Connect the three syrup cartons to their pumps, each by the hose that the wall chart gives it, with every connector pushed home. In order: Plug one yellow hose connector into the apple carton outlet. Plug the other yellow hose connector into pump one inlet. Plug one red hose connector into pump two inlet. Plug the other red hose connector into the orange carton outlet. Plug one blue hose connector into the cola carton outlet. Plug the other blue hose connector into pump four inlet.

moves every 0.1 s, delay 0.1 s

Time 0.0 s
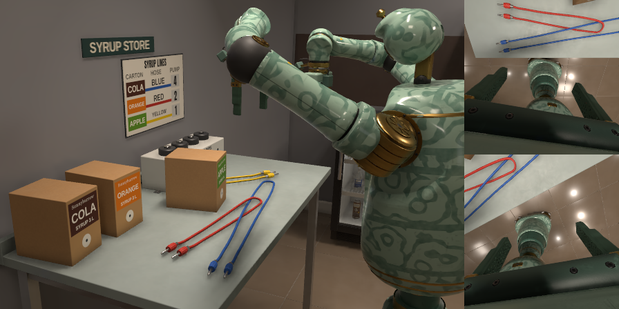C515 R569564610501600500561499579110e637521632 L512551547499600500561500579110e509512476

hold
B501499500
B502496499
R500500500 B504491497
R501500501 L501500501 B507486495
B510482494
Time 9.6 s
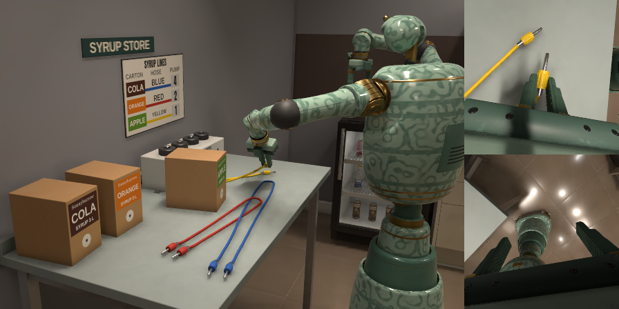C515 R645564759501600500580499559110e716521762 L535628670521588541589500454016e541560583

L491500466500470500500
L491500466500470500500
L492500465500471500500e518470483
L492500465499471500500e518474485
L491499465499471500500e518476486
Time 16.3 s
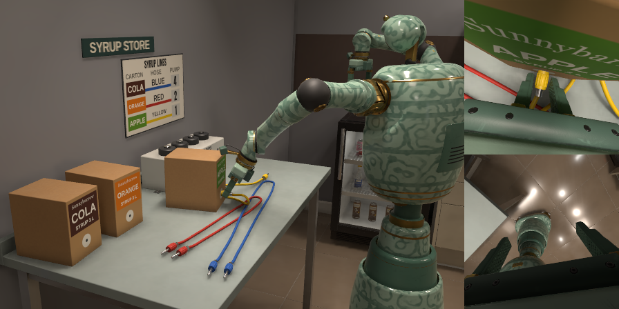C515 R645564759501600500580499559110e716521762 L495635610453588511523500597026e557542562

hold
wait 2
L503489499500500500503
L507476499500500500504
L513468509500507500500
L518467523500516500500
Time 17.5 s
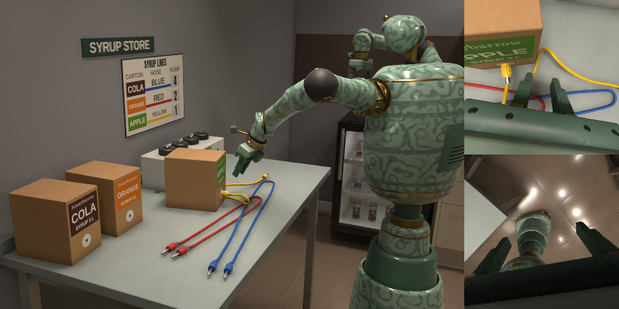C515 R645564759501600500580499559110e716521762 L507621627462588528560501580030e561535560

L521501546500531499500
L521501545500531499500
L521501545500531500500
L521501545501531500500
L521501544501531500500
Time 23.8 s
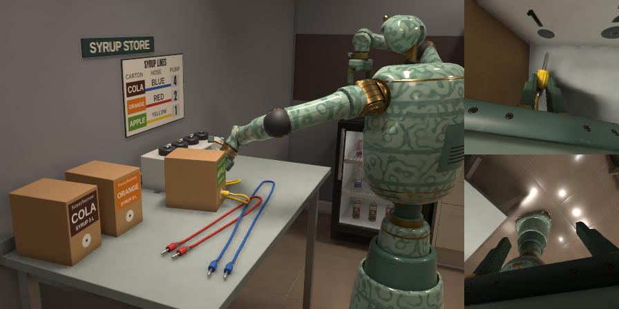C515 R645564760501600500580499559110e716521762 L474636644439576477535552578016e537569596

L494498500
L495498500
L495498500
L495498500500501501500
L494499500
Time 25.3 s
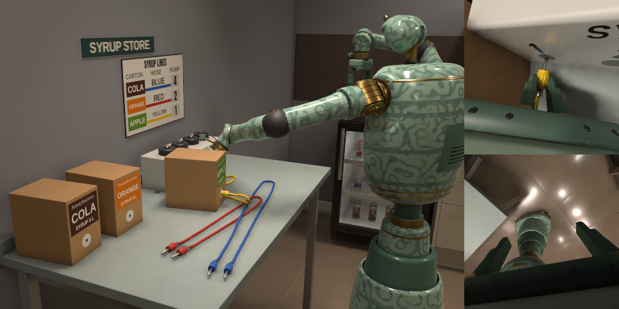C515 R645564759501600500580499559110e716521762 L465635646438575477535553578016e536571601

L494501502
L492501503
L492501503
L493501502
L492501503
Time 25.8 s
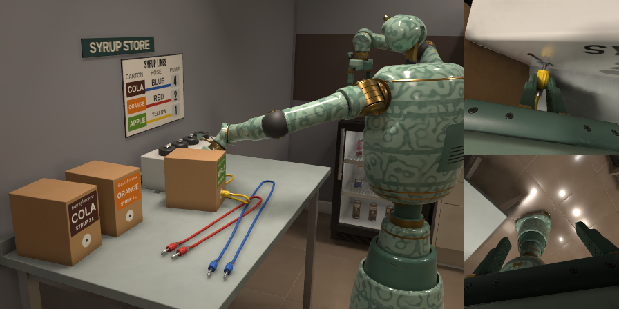C515 R645564759501600500580499559110e716521762 L463635647438575477535553578016e536572603

L490501503
L488501504
L487501504
L489501504
L490501504
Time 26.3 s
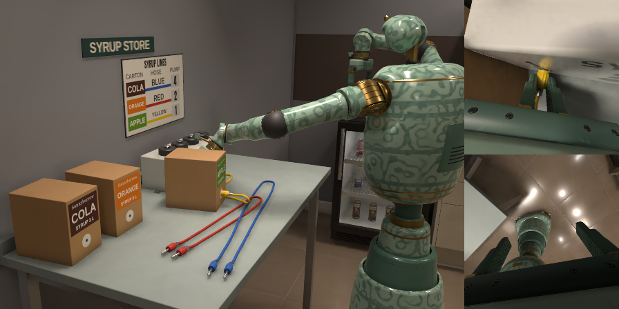C515 R646564759501600500580499559110e716521762 L461635648438575477535553577016e536573606

L489501504501500501500
L487501504
L497503501500500500500
hold
hold
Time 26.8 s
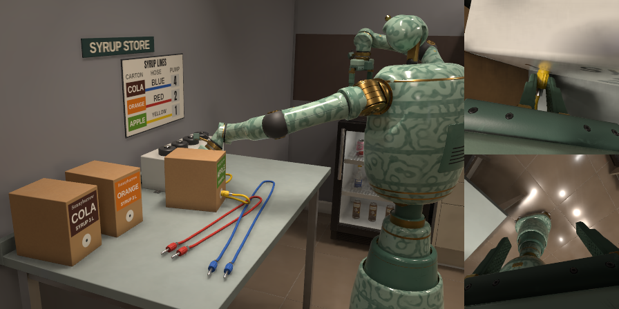C515 R646564759501600500580499559110e716521762 L461635648439576476535553577016e536573607

hold
hold
L498502500500500500500
hold
hold
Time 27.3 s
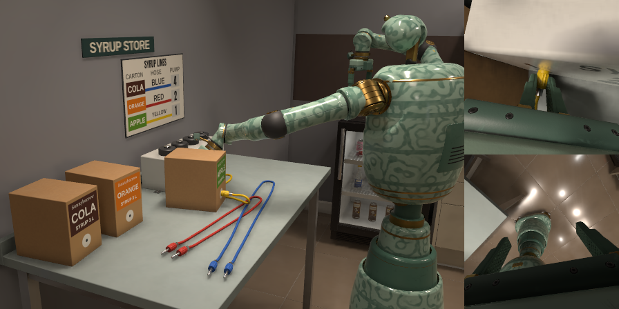C515 R645564759501600500580499559110e716521762 L461635648439575476534553577016e536573607

hold
hold
L499501500
hold
hold
hold
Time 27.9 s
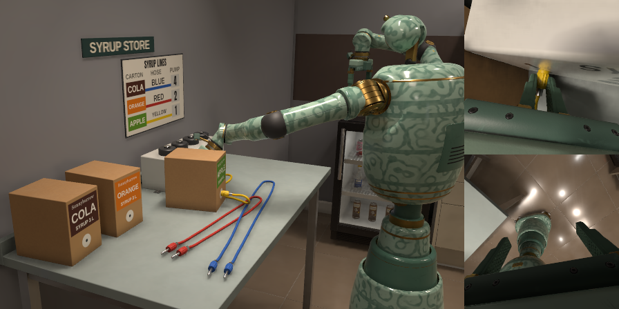C515 R645564759501600500580499559110e716521762 L461635648438575476534553577016e536573606

L499501499500500500510
hold
hold
L501499500
L501499500
L499500501500500499500
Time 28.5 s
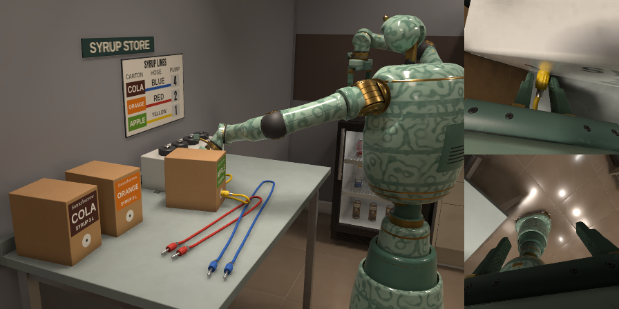C515 R645564759501600500580499559110e716521762 L460635648438575476534553577026e536573606

L501496502
L507484505
L514469506
L520455508
L525447508500501499500
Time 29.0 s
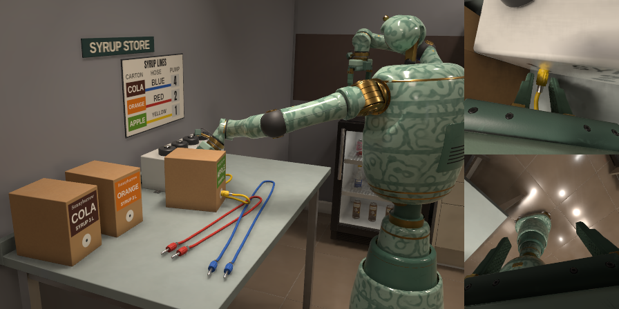C515 R645564760501600500580499559110e716521762 L463629650439575476535553577026e536571605

L530445509501502498500
L535448510503504497503
L542454511504507495500
L549461513506510492500
L555469514507513489500
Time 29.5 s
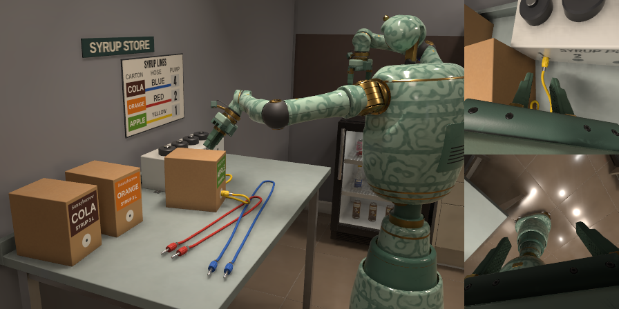C515 R645564760501600500580499559110e716521762 L480603655440579483542548577029e536561596

L560475515507515487503
L563479515507517485500
L564481515506518484500
L565482514505519483500
L565482514504519483503
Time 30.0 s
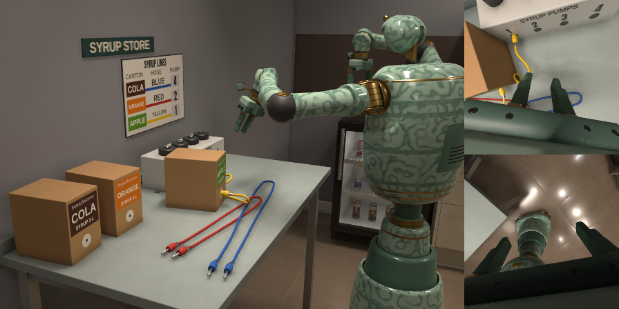C515 R645564759501600500580499559110e716521762 L510590662458591507570528566032e539554587

L566481514503520482500
L561482512502519483500
L547486509501515487500
L531491505500510491500
L516496502
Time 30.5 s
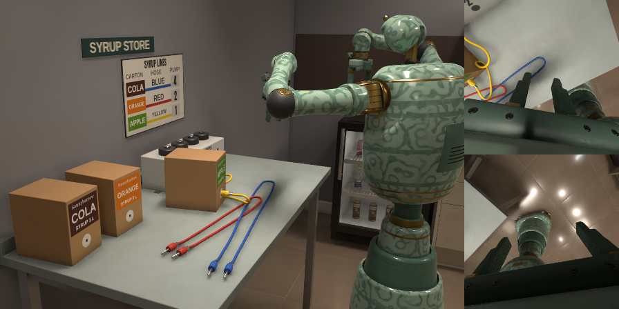C515 R645564760501600500580499559110e716521762 L541581667488597519592503540035e538552589

hold
hold
L500499500500500499500
hold
hold
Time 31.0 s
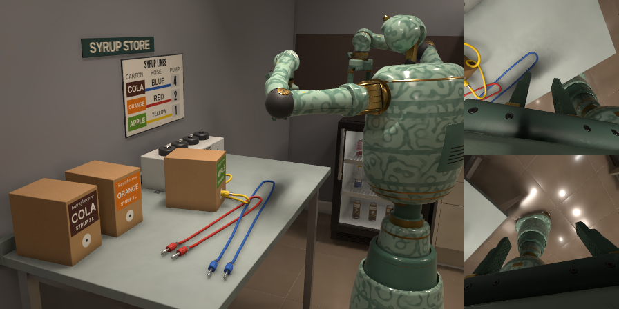C515 R645564759501600500580499559110e716521762 L545580667493598519593500536035e537552590

L501500500
B500503502
B501508506
B501512509
B501516513
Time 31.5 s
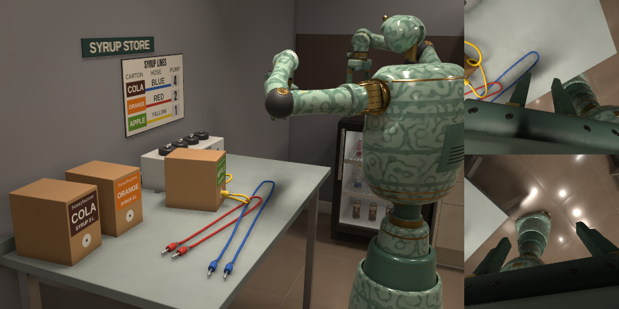C515 R643564758501600500580500560110e714521761 L543580665493598519593500537035e537552589

B501521516
B501525520
B501529523
B502533526
B502538529
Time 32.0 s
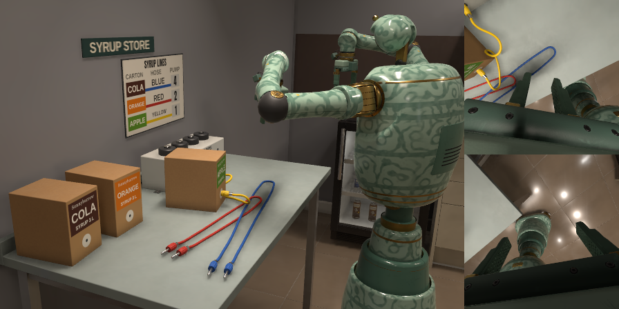C515 R624564749501600500576499566110e697521758 L531580650492598519590499544035e531552574

B501541532
B501544535
B502548537
B502551539
B502553542
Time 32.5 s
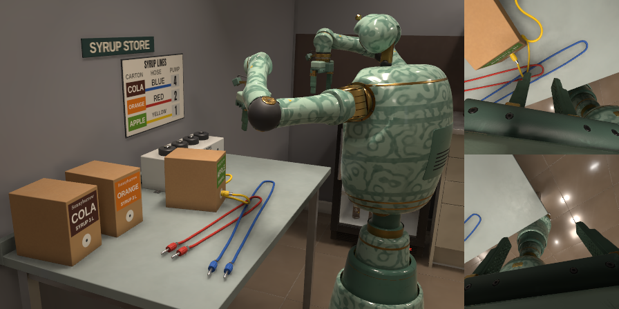C515 R593564730501600500567499574110e665521748 L513580620489598518584500554035e522552546

B501556544
B501558545
B501560547
B502561548
B502563549
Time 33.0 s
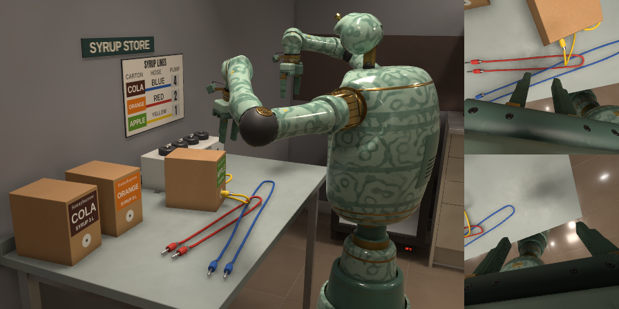C515 R556564699501600500554499584110e626521728 L495580577487598516574499567035e516552506

B501564550
B501564550
B501564550
B502564550
B502564550
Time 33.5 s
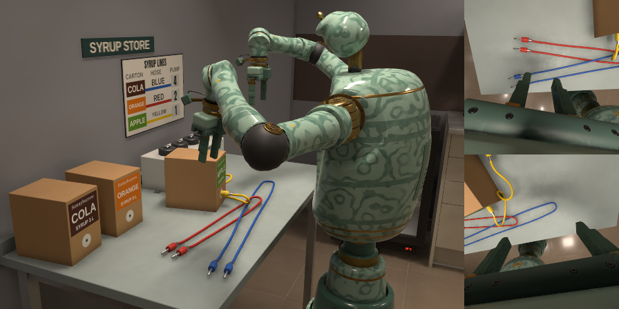C515 R522564657501600500538499593110e585521699 L484580527484598513561499579035e517552461

B501563550
B501562549
B501561547
B502560546
B502557545
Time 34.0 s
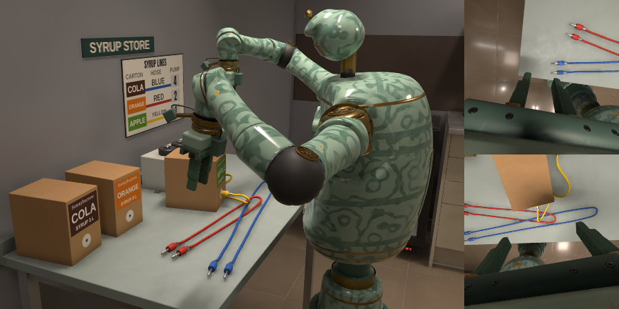C515 R496564612501600501521499598110e550521664 L481580476482598510546499589035e526552418

B502555543
B501552541
B501550539
B501547537
B502543534
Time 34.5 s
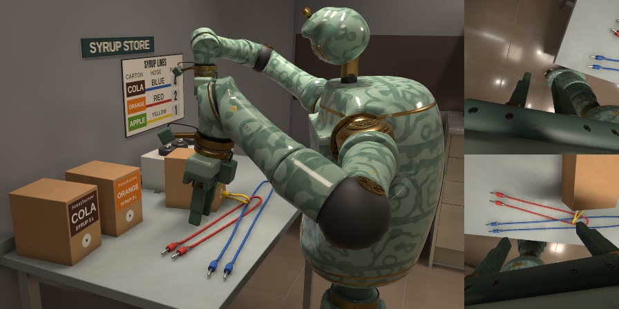C515 R480564570501600501506499600110e526521629 L486580434481598507532499595035e539552382

B502539531
B501536528
B501532525
B501528522
B501524518
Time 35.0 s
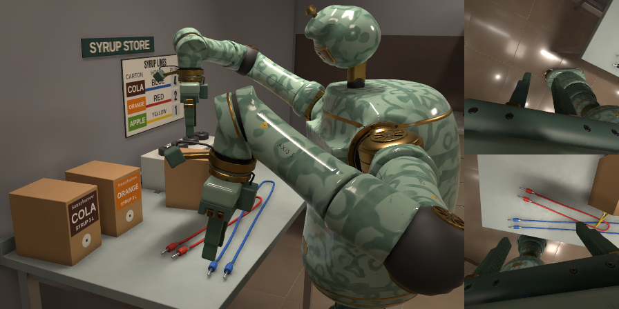C515 R473564540501600501496499600110e512521602 L494580405480598505522499598035e552552358

B501519515
B501515512
B501511508
B501506504
hold
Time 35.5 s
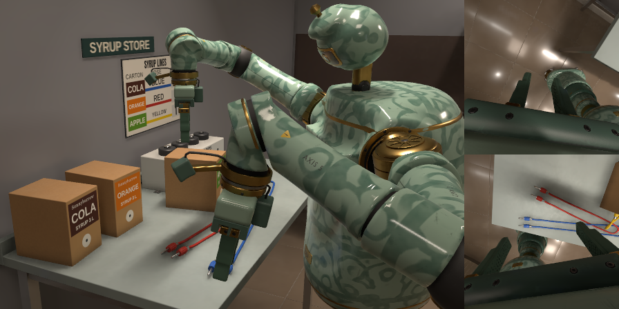C515 R471564526501600501491499600110e506521589 L497580393480598504518499598035e559552347

hold
hold
hold
hold
hold
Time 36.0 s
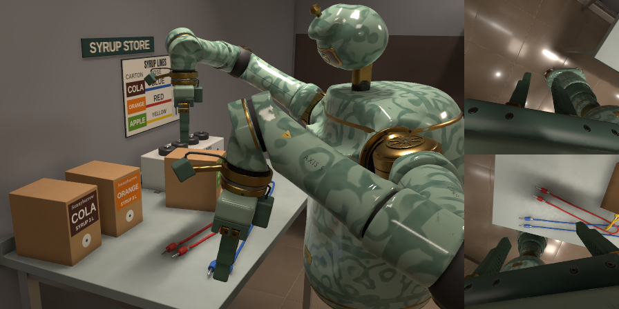C515 R471564526501600501491499600110e506521588 L497580393480598504518499598035e559552346

hold
hold
R501500498499500500500
R503502494497501499500
R505505489494502497500e498505501
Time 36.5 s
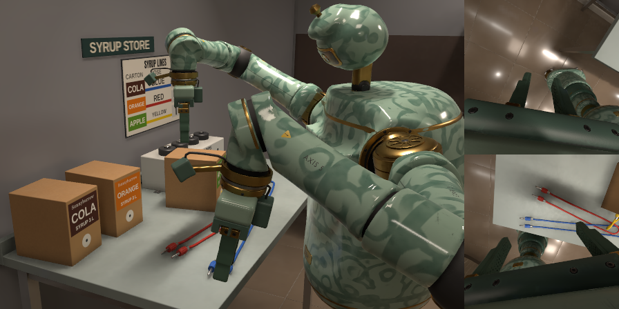C515 R471564526501600500491500600110e506521588 L497580393480598504518499598035e559552346

R506506484491503495500e497506500
R508506479488505494500e497509502
R511506474485507492500e496512502
R514505469482508489500e497515505
R516502464480510486500e496515503
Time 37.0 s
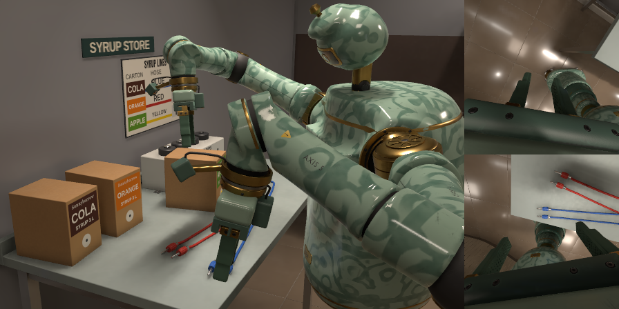C515 R475568515510597480501520598110e504525589 L497580393480598504518499598035e559552346

R517497460477514483500e496518504
R518491457475517479500e496520504
R518483457474520474500e498522507
R514475458474523469500e497524505
R508467460473525464500e499525507
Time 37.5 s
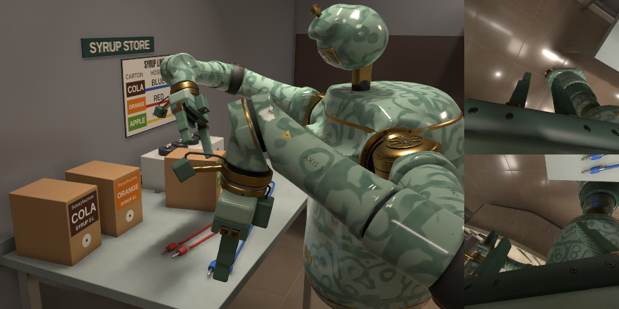C515 R483564493527573437540551576110e502534590 L497580393480598504518499598035e559552346

R500461465473527458500e500526507
R489456472474529452500
R476456481475529446500
R463460490476529442500
R451468500478529438500
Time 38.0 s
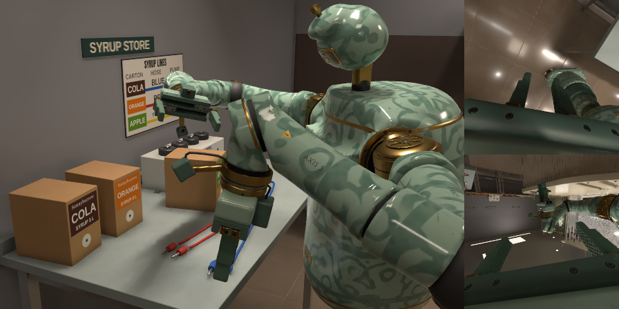C515 R477543478519512403597514521110e502547593 L497580393480598504518499598035e559552346

R442481510479528434500
R437498519479527432500
R435517527479526431500
R438535532480525431500
R447552536482524432500
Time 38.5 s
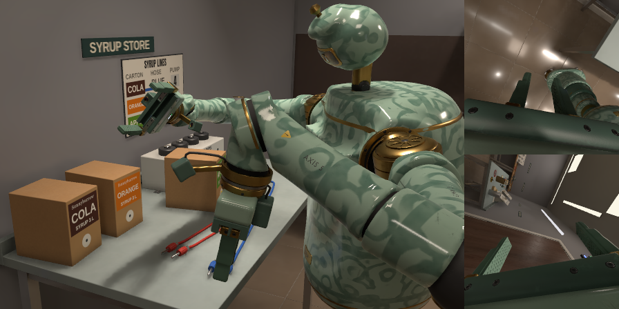C515 R447541487462483409552415494110e506560597 L497580393480598504518499598035e559552346

R459565537483524434500e512524507
R474575537485524436500e512525505
R488581535488523439500e513521507
R502580534491522443500e512516506
R515577532493521448500e512514506
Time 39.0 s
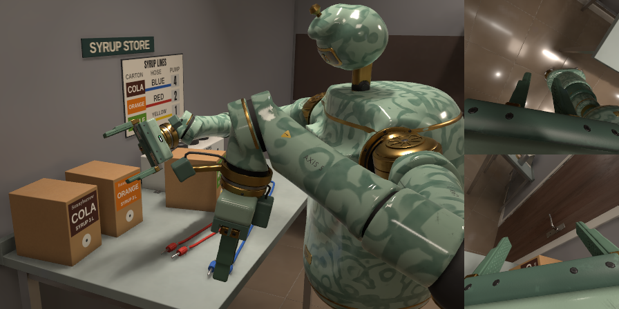C515 R433577506429525434448418524110e512571601 L497580393480598504518499598035e559552346

R524571530496520453500e512512506
R529563529499518458500e511510505
R531554527502515463500e510508505
R532545526504513469500e509506505
R530537524505511474500e508505504
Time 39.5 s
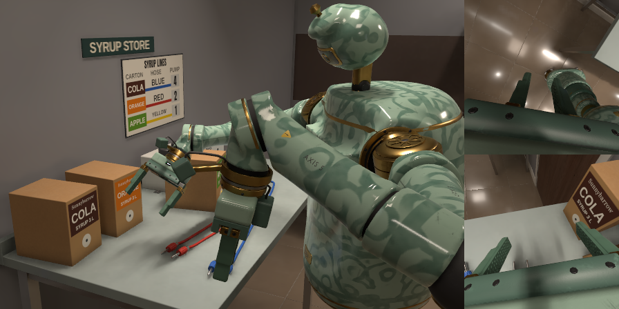C515 R446610520448570452418475551110e518577604 L497580393480598504518499598035e559552346

R528530521505509478500e507504504
R524523517504507482500e505503503
R519516514504505486500e504502502
R513511510503504490500e503501502
R508506506e501501500
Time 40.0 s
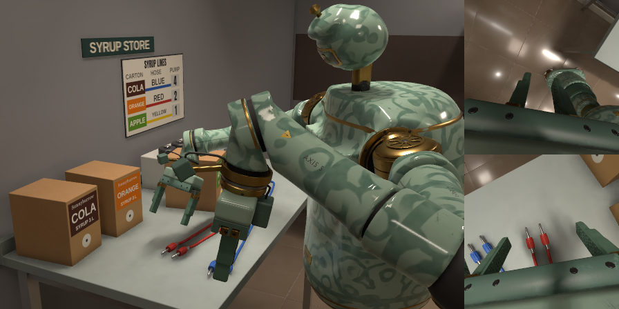C515 R459622529468587462421498562110e522579605 L497580393480598504518499598035e559553346

R504503502501501498500
hold
R500499500
hold
hold
hold
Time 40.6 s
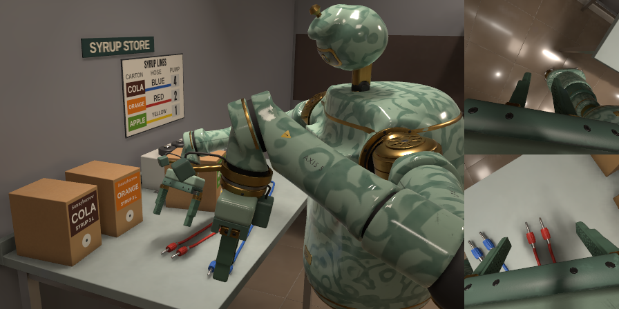C515 R460624530470588464422500563110e523579606 L497580393480598504518499598035e559553346

R500502500500500500485
R501505500500500500460
R501508500500500500460
R501510500500500500463
R500513500
R500516500500500500492
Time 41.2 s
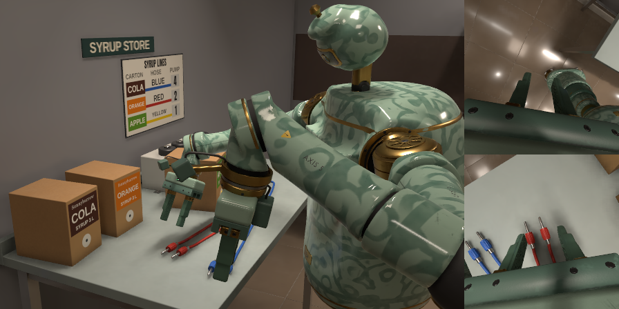C515 R460627530470588464422500563039e523580605 L497580393480598504518499598035e559553346

R501518500
R501517500
R500511500
hold
hold
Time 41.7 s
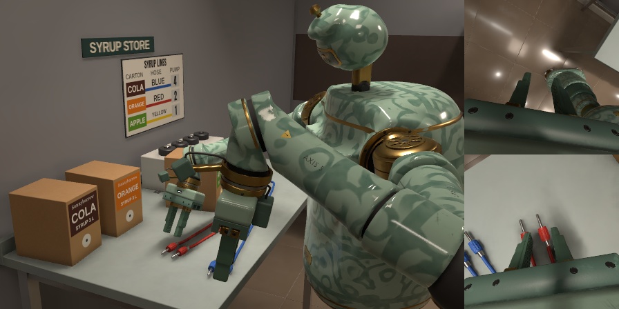C515 R460635530471588463422500563031e524584604 L497580393480598504518499598035e559553346

hold
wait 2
R501498500
hold
R500499500
hold
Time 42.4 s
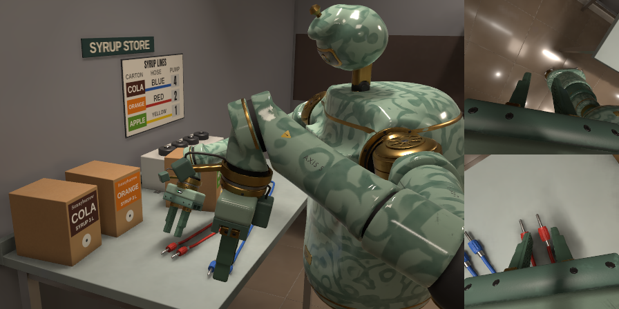C515 R460635530470588464422500563031e524583605 L497580393480598504518499598035e559553346

hold
R501503500500497500500
R501507500500494500497
R500512501500491500500
R500515501500489500500
R500516501500492500500
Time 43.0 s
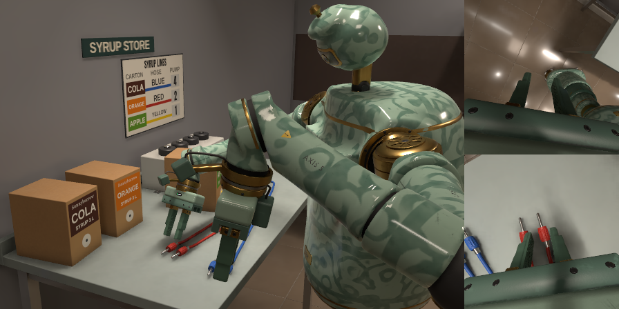C515 R460637530473588461418500557028e524584604 L497580393480598504518499598035e559553346

R500515500
R501512500
R501509500
R500506500
R500504500
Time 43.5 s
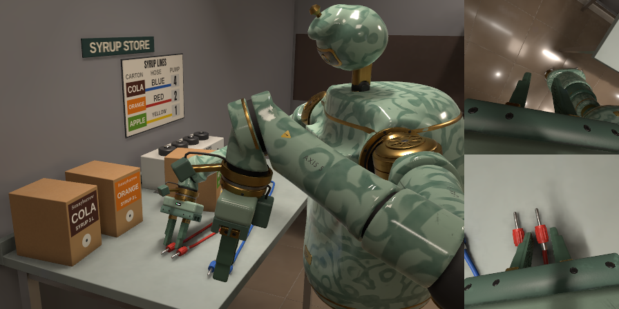C515 R460644530476588460414500551028e525587603 L497580393480598504518499598035e559553346

hold
hold
hold
R501501501500500500471
hold
hold
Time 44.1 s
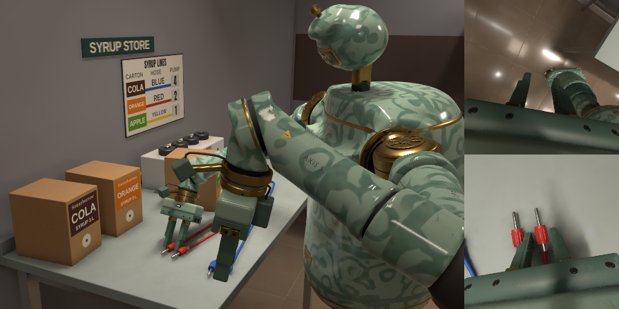C515 R460645530476588459414500551029e525587603 L497580393480598504518499598035e559553346

R500501500
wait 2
R502487501
R504472504501501499500
R512458514500502500500
R523455525500504500500
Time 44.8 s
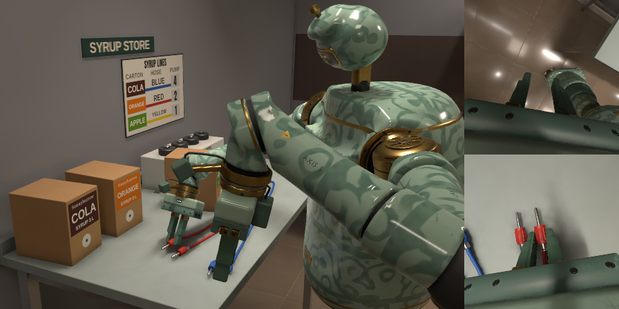C515 R461640531476588460414500552016e525585604 L497580393480598504518499598035e559553346

R534464536500505500500
R539475542500506499500
R542485546500507499500
R541489549500509499500
R540491552500510499500
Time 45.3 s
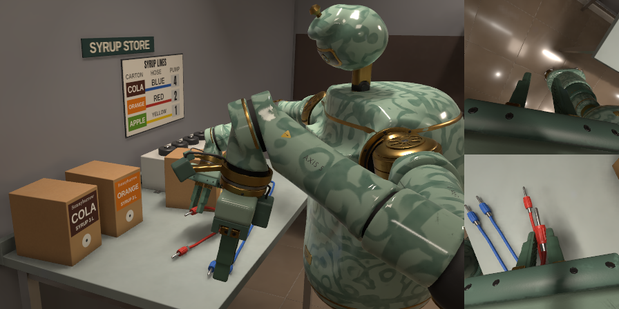C515 R478624548471588463420499560016e544562619 L497580393480598504518499598035e559553346

R537492554500511500500
R535493556500512500500e548437492
R533493557500513499500e548449488
R531493558500514499500
R529494559500514500500
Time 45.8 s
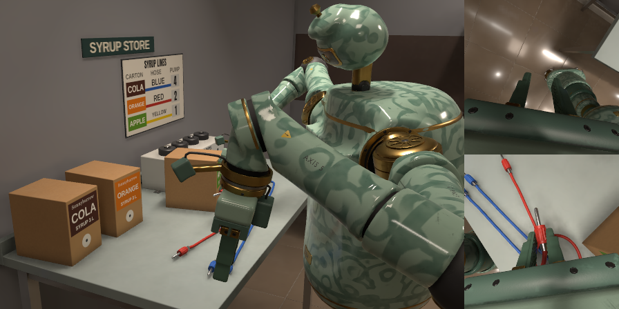C515 R498619575465588469434500575016e569528618 L497580393480598504518499598035e559552346

R527496560500515500500
R525497561500517500500
R523498563501518499500
R521499564501519499500
R518500564500520500500
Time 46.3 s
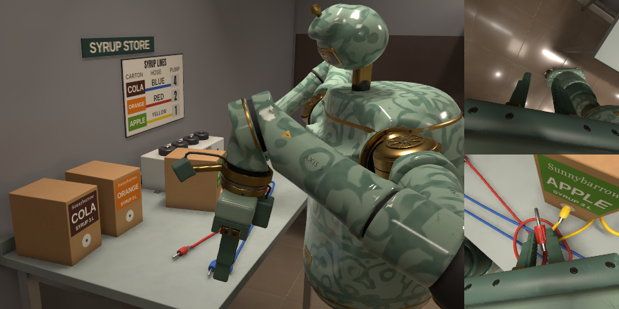C515 R512617606457588480459500591016e591522611 L498580393480598504518499598035e559552346

R514502565500522500500
R507504566501524499500
R498506565501525499500
R483510559501526500500
R467514552501527500500
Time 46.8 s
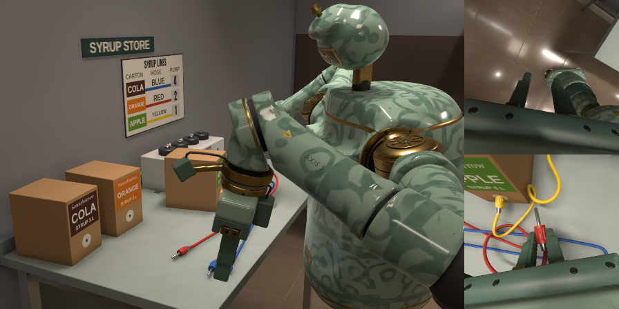C515 R519619639454589498498501600016e594527611 L498580393480598504518499598035e559552346

R453517540501526499500
R445520529501523500500
R442524516500516500500
R444526507500509501500
R456525505500505501500
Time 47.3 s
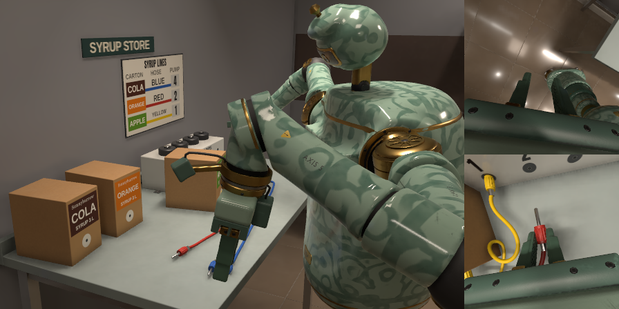C515 R497628660458589517537500593016e567532620 L497580393480598504518499598035e559552346

R471520505
R485511503
hold
hold
hold
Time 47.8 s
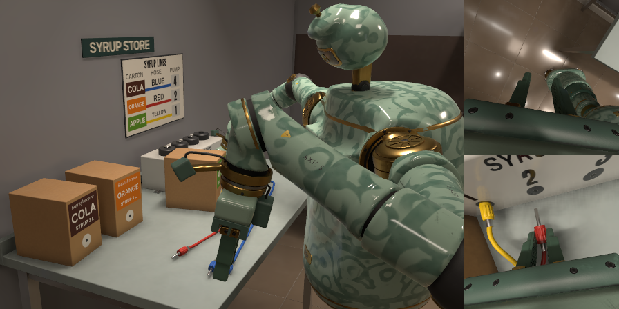C515 R484636663458589519541501591016e556544622 L497580393480598504518499598035e559552346

hold
hold
R500501499
hold
hold
hold
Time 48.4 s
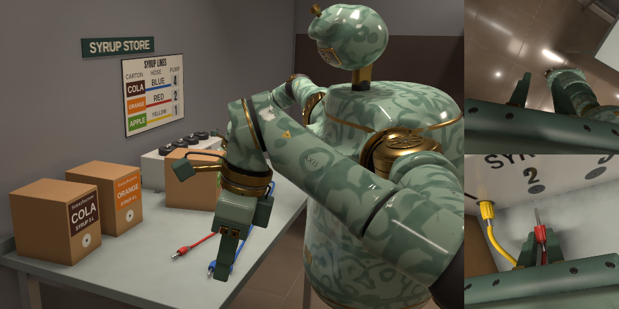C515 R484636662458589519541501591016e556544622 L497580393480598504518499598035e559552346

R499499500
R498499502
R497499504
R496499505
R496499504501500501500
R496500504
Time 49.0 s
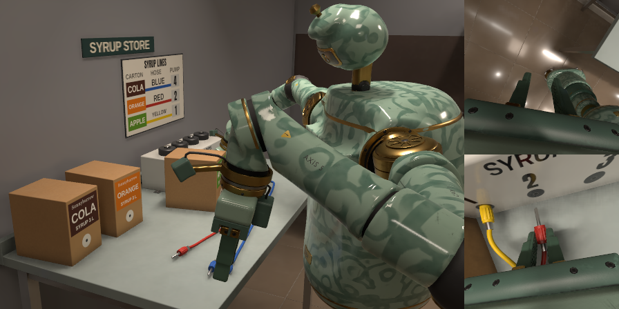C515 R482636664458589519541501591016e556546622 L497580393480598504518499598035e559552346

R496500504
R496499505
R495499504
R495499503
R495499502
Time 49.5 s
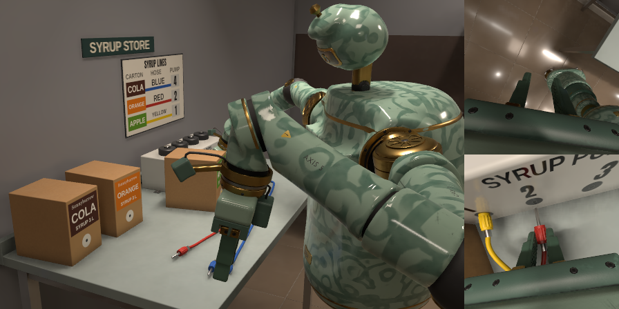C515 R480636666457588519541500591016e554548622 L497580393480598504518499598035e559552346

R495499502
R495500502
R495500502
R495500503
R494499502
